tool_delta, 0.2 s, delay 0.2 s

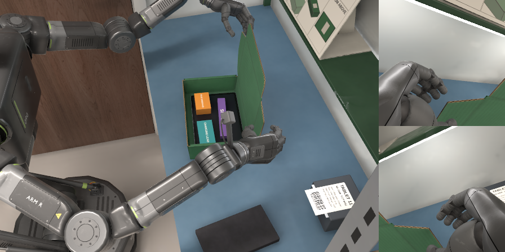R 155 816 632, 13 50 86, 99 0 -15, 40, tips 15 19 124, 21 74 126, 4 74 125, -13 75 122, -27 76 109. L 132 820 1043, 23 50 -84, -97 0 -26, 40, tips 15 -20 124, 21 -75 125, 4 -74 125, -13 -75 122, -28 -77 109. Base. Camera 1036, -3 78 62, 100 4 0

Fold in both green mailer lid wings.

R502496532500501499499t500500500r500500500l500500500 L498503518500500500489t500495500i500506500m500507500r500508500l500507500 B500500500
